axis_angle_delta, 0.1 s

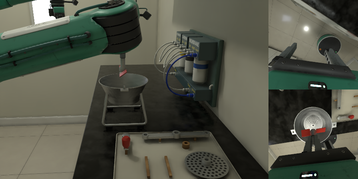R 586 17 268, 0 0 -100, -30 -95 0, 9. L 407 475 312, 0 0 -100, 0 -100 0, 110. Base. Camera 290 -846 453, 35 87 -34, 93 -37 0

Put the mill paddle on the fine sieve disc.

right position: 0.1 0.0 -1.2; gripper: 0.0
left position: 0.0 0.0 0.0; rotation: 0.54 -0.84 0.09 0.1
base: 0.0 0.0 0.0
